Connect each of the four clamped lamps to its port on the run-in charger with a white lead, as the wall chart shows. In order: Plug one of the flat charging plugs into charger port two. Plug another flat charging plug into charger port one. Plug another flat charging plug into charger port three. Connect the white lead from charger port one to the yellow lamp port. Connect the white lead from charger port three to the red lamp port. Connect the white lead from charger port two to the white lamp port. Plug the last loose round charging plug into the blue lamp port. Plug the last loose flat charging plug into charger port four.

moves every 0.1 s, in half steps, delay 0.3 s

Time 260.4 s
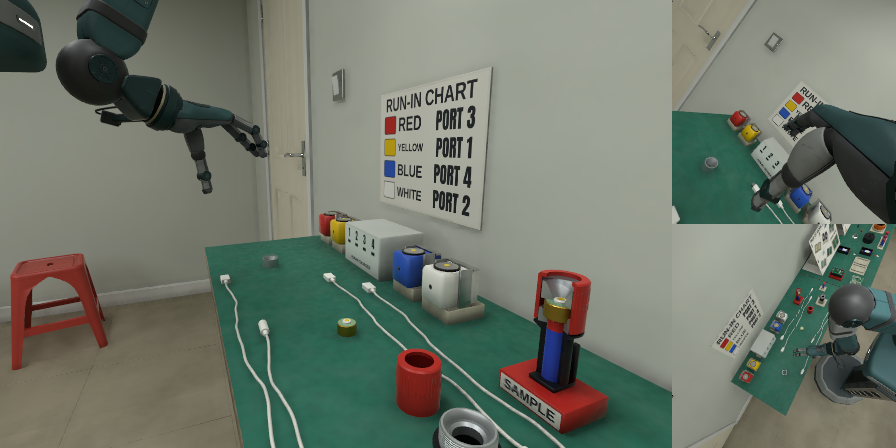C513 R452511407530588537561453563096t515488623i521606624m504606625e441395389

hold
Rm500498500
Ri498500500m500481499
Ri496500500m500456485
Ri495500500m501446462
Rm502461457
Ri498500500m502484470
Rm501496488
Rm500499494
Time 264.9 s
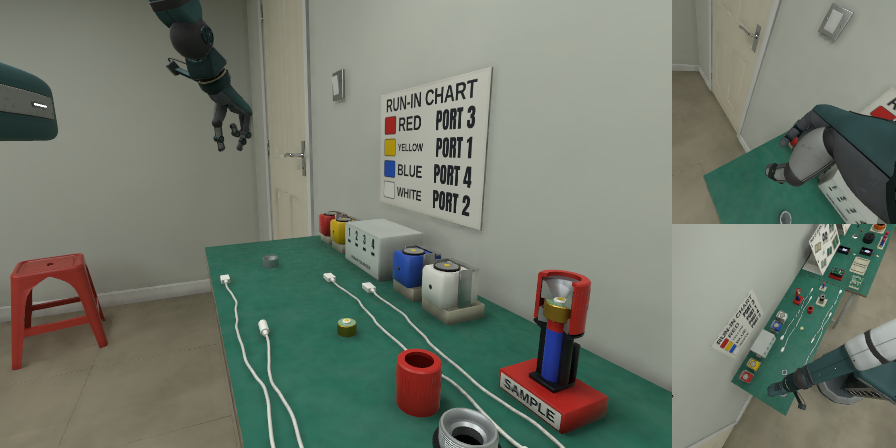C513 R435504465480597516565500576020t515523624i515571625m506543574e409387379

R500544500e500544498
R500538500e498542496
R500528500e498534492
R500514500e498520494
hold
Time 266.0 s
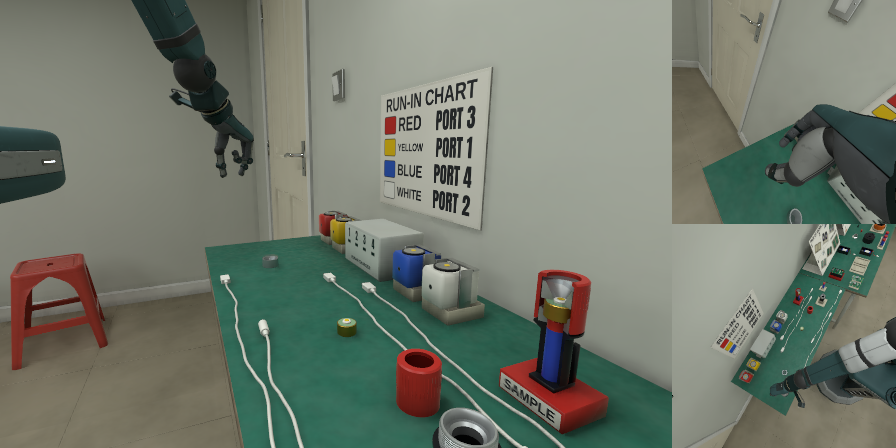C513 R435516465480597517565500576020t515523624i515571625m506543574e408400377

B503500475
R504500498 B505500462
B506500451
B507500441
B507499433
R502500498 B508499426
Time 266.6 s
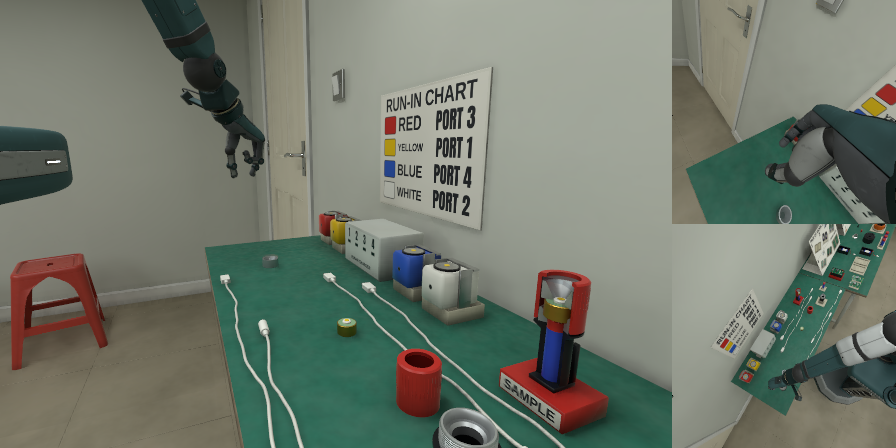C513 R448516460482597518571500571020t515523624i515571625m506543574e415400374

R502500498 B510499421
B510499419
B510499417
B509499418
B510499421
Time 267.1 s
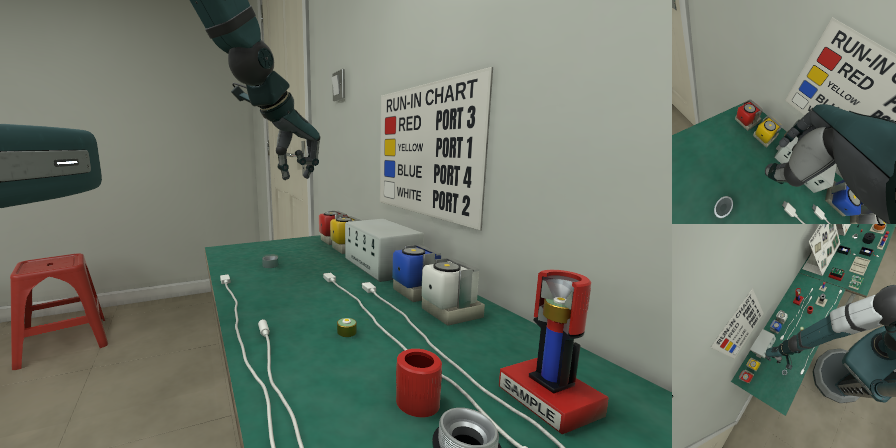C513 R483516437487597522586500550020t515523624i515571625m506543574e430400362

B509499425
B508499432
B507499440
B506500449
R500500500 B505500460
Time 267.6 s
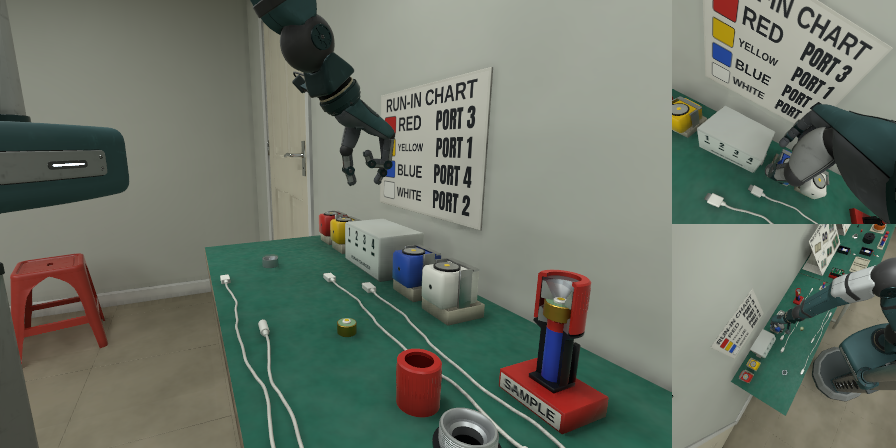C513 R514516403493597525597500524020t515523624i515571625m506543574e442400347

B503500471
R499500501 B502500483
R497500503 B499500493
B494500494
B487500487
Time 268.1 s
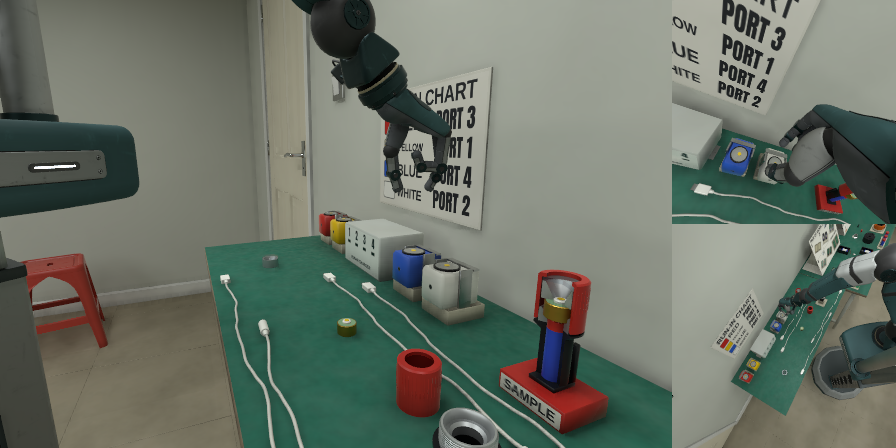C513 R526516382497597526600500509020t515523624i515571625m506543574e446400338

B479500478
R500498497 B471501470
B464501462
B457502455
B451502449
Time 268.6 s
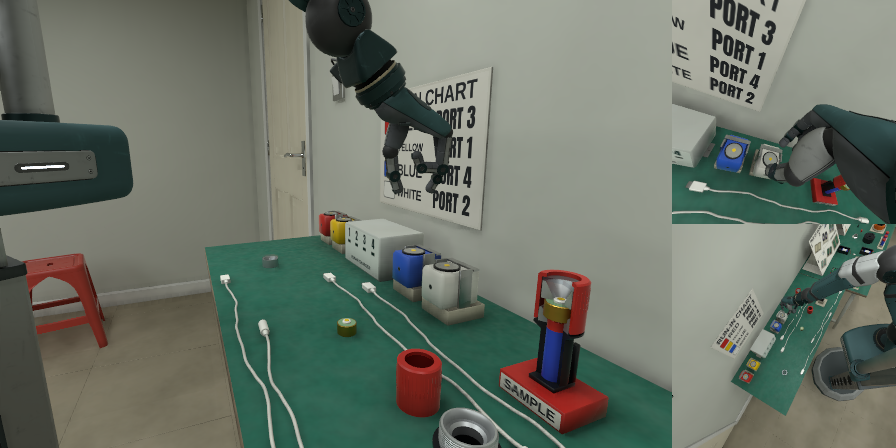C513 R523516379498597526600501505020t515523624i515571625m506543574e440400339

R498500499 B445503443
B440503438
B435504433
R500500500 B431504430
B428505426
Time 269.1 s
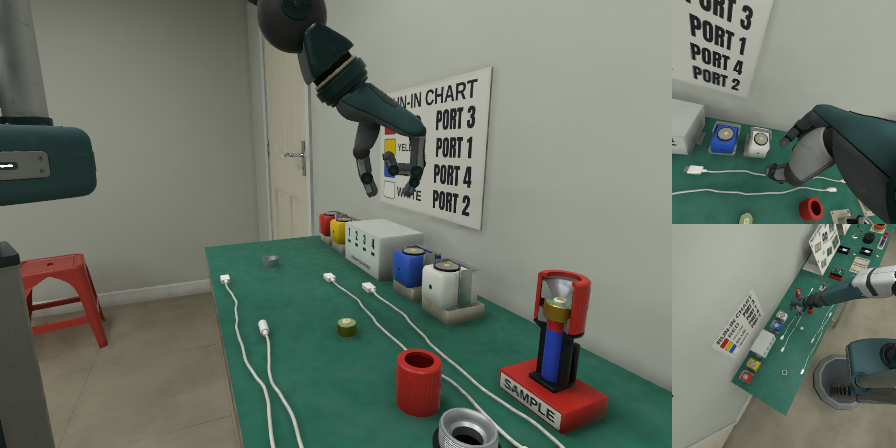C513 R511516369503597526599500487020t515523624i515571625m506543574e421400345

B427505424
R501500498 B424506422
B423506422
B423506423
B424506424
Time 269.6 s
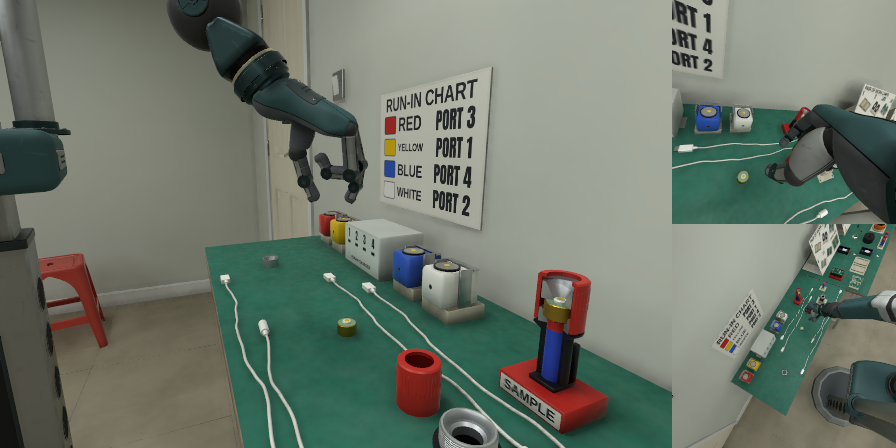C513 R490516358509597524593500462020t515523624i515571625m506543574e396401359

B426505426
B429505428
B432505430
B435505434
B440504441
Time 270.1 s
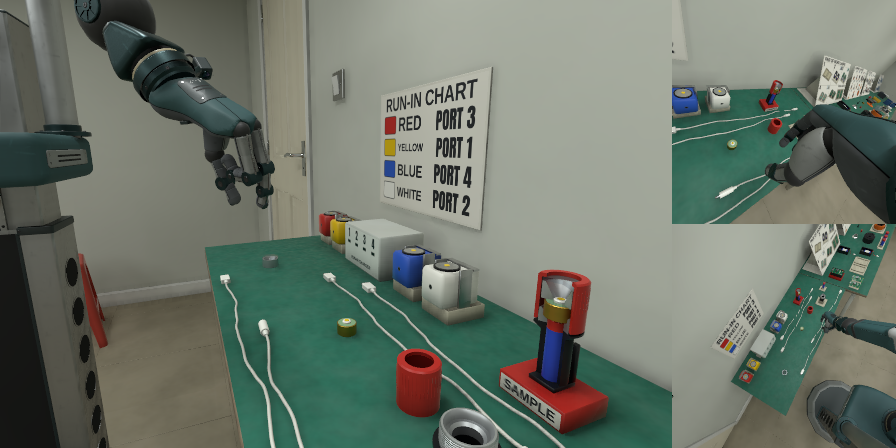C513 R466516354516597520579500438020t515523624i515571625m506543574e376400380

B445503446
R500500500 B452503452
B458502458
B465502465
R502500500 B472502472
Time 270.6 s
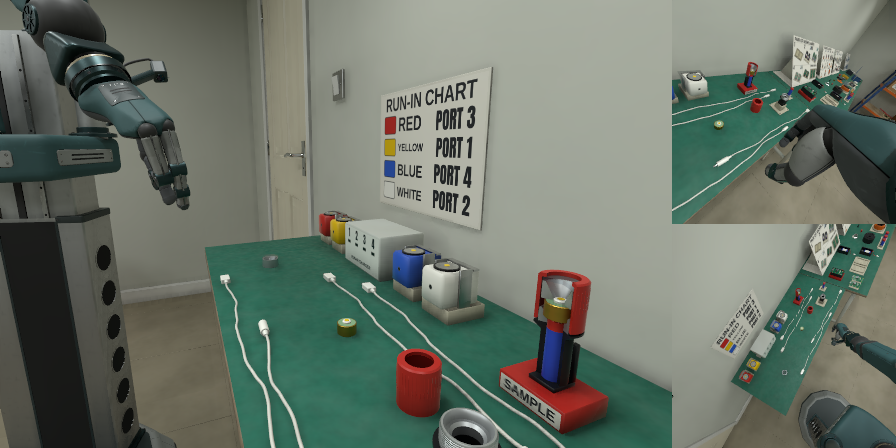C513 R445516355520597516563500422020t515523624i515571625m506543574e364400400

B479501479
B487501489
R500502500 B494501495
R500500500 B493501503
B483501512
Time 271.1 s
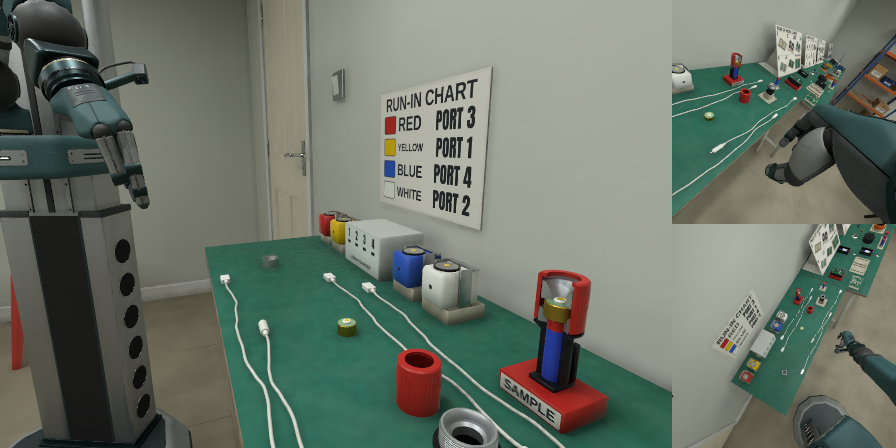C513 R436516358522597514554500416020t515523624i515571625m506543574e360400410

B469500525
R502498508 B456499540
R502498508 B447498551
B439497556
B434496561
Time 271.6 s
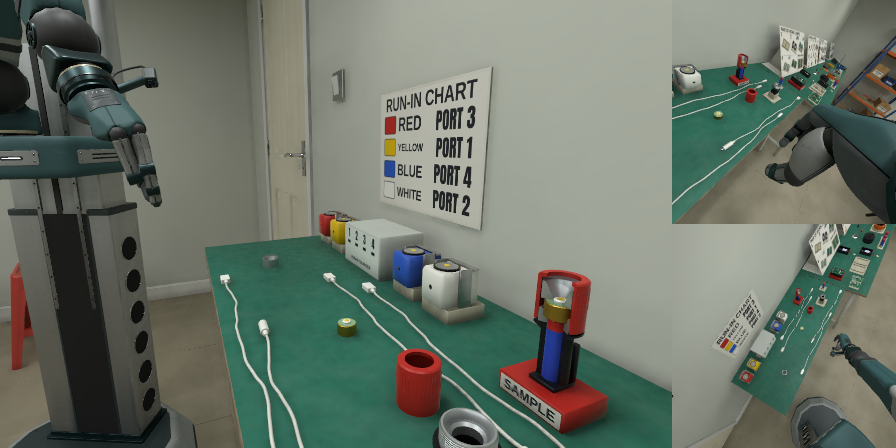C513 R440516371521597515557501418020t515523624i515571625m506543574e363401423

B431496562
B433496560
B437496556
B444496550
B452497541
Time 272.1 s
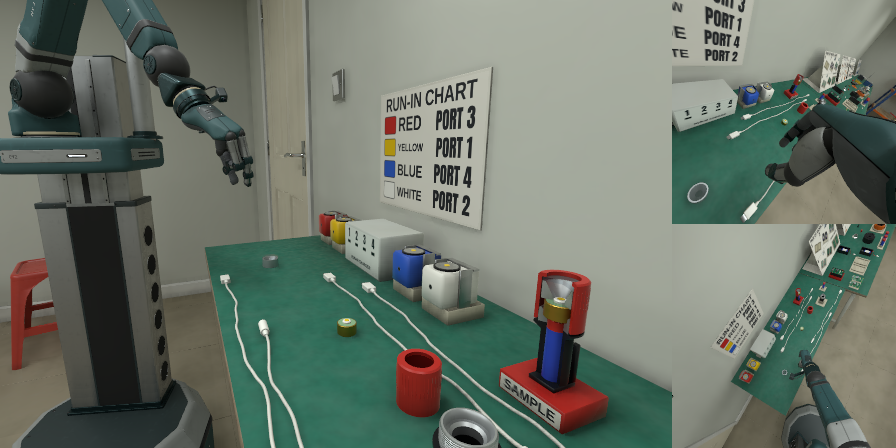C513 R454516428518597519572500430020t515523624i515571625m506543574e369400465

B463498530
B476498519
R500502496 B489499508
R500502494
hold
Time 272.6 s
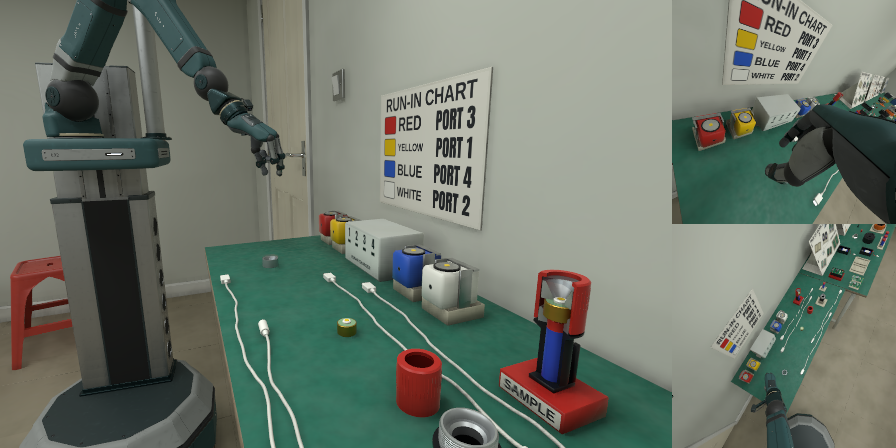C513 R457516473515597521581500442020t515523624i515571625m506543574e368400493

hold
hold
hold
hold
B500500500
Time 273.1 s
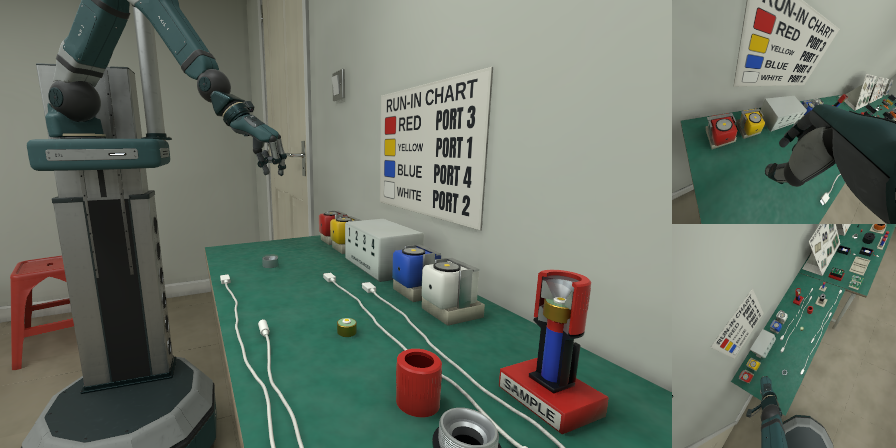C513 R457516474515597521582500442020t515523624i515571625m506543574e368400494

hold
hold
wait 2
R511504483492492501500t500501500
R524508466484486501500t500506499i500496499
R536512450478480502500t500501500i500499500
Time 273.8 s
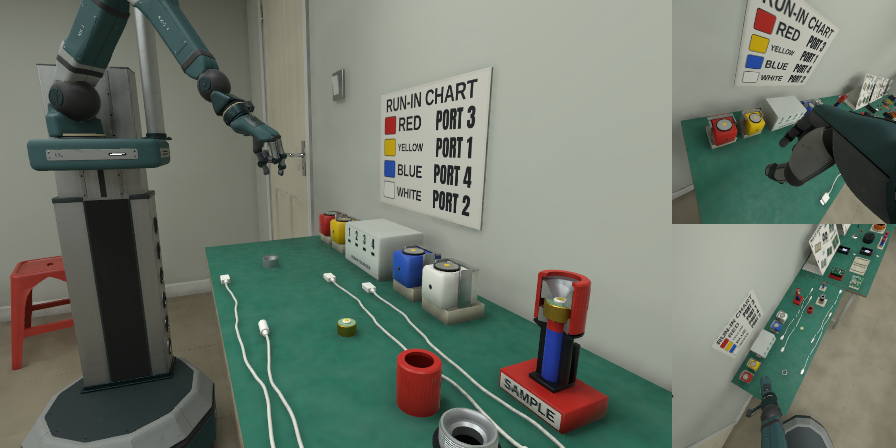C513 R457516474515597521582500442020t515523624i515571625m506543574e368401494

R540510443472476502500t500506499i500495499m500500499
R540510439470472502500t500498500i500500501m500500501
R542510439470472504500m500500501
R540512439470474504500
R539514437470474504500
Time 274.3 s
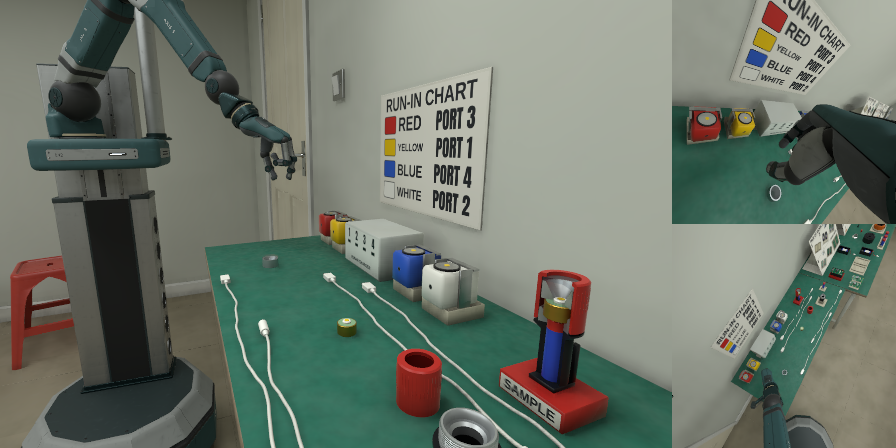C513 R465519461510599503591492459013t515527624i515568625m506543574e374406489

R538514439470474504500
R542514441470474504500
R542514441470474504500
R542516443468474506500
R540518443468474506500
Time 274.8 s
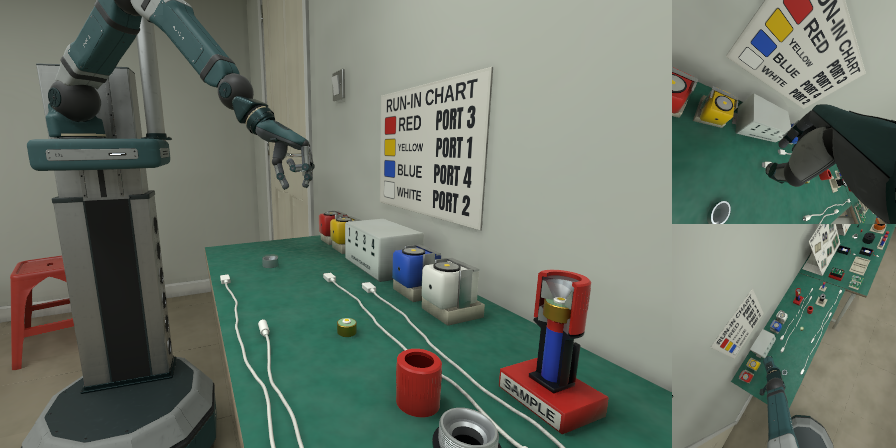C513 R476522445507598479598490484017t515524624i515569626m506543575e381416482

R540522445470474506500
R538544445470476506500
R534570448472478504500
R527596458478484504500
R522604467484488503500
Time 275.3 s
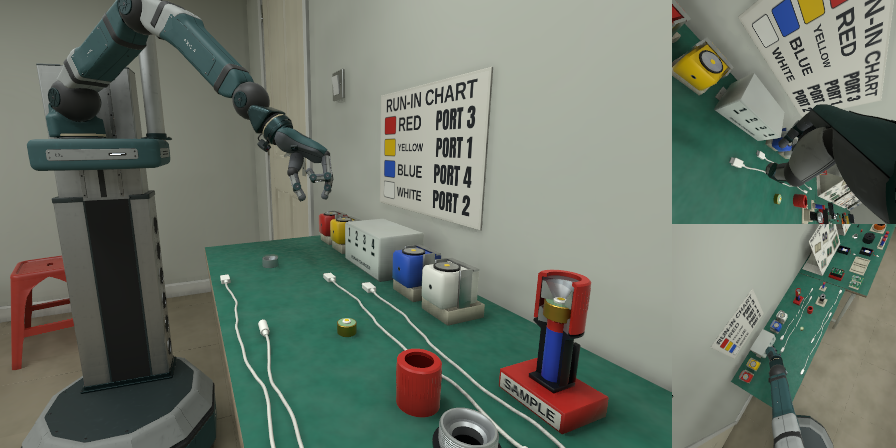C513 R486528429508589455599495509017t515524624i515569626m506543575e388429476

R516594479490492501500
R511574487492496499500
R504540494
R500514498
hold
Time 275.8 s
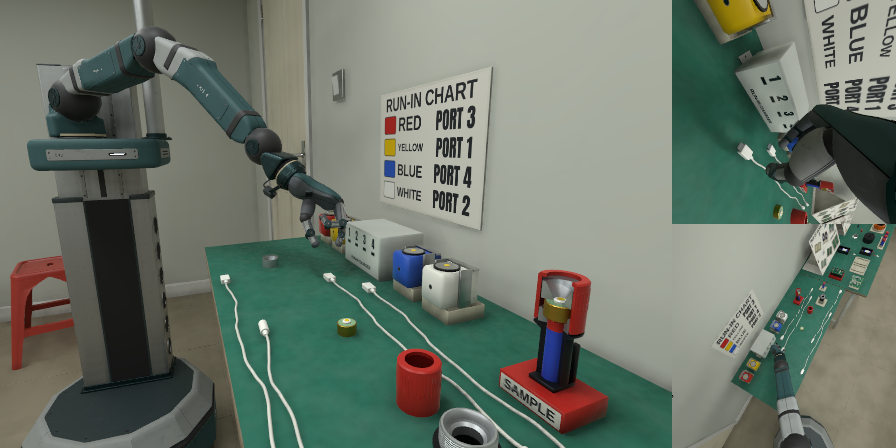C513 R492551421511582444598500519017t515524624i515569626m506543575e395452472

R500500502500500500500
hold
hold
hold
hold
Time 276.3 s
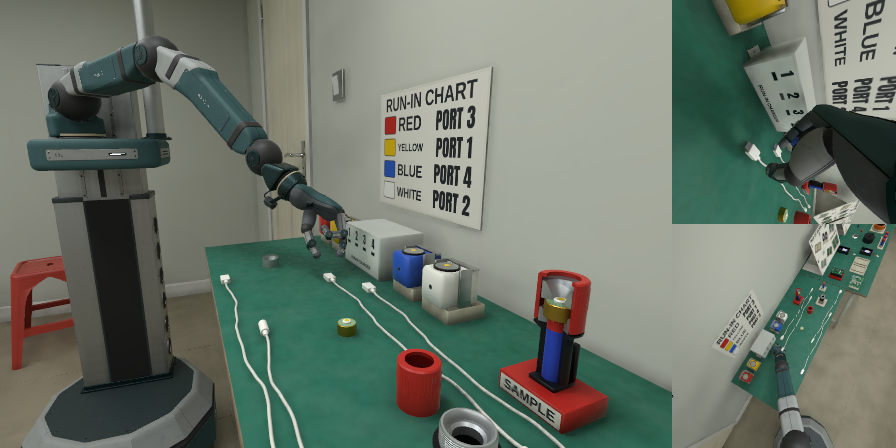C513 R492553421511582444598500520017t515524624i515569626m506543575e396453471

hold
R500518494
R501536490
R501544492
R502536496
R500530498
R498524500
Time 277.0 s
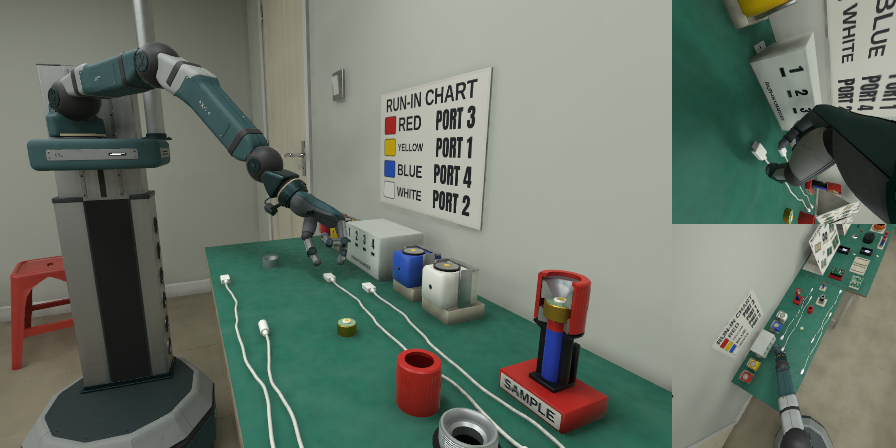C513 R492558419511582444598501519017t515524624i515569626m506543575e396459471

R498516500
hold
hold
R500500500t500504500i500493499
hold
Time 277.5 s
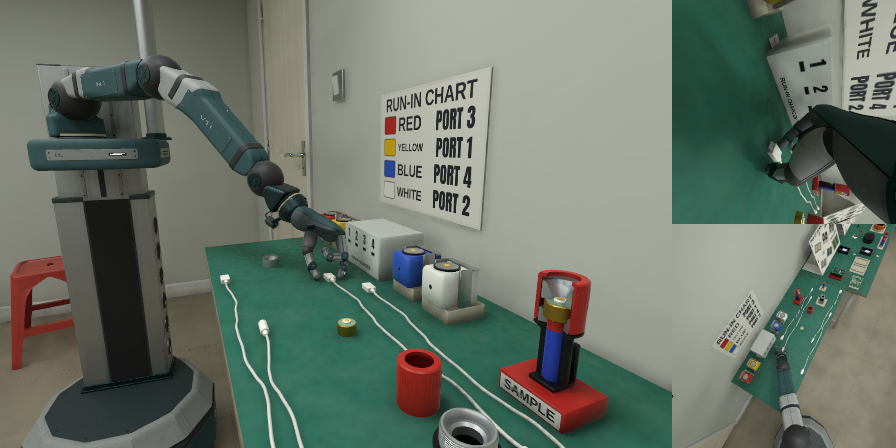C513 R492563419511582444598500519017t515524624i515569626m506543575e397463470

R502500500i500494500
Rt500503500i500496500
Rt500503500i501496500
Rt500503500i501495500
Rt500504500i501495500
Rt500506499i501493498m500500499
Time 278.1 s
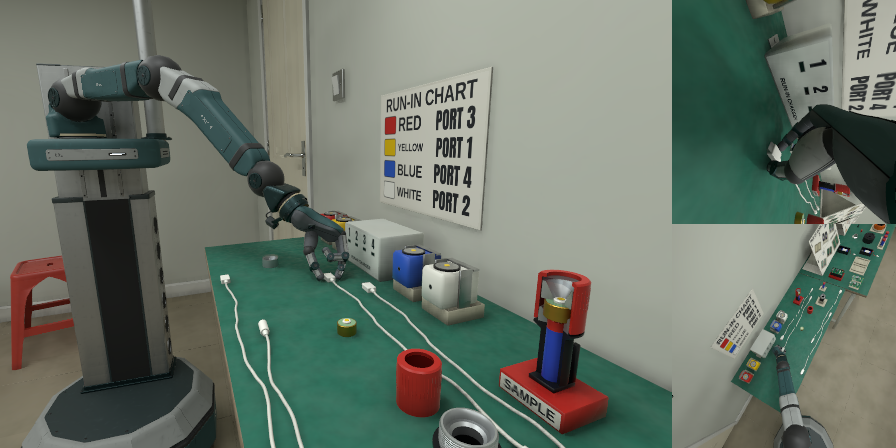C513 R492564419511582444598500519009t515529624i515561625m506543575e397464470

R498500498t502522492i504478490m500500497
Rt504534484i507467481
Rt503529487i502472485m500500497
Rt506531486i501469482m500500497
R500500498500500500500t509530486i505470483m500500497
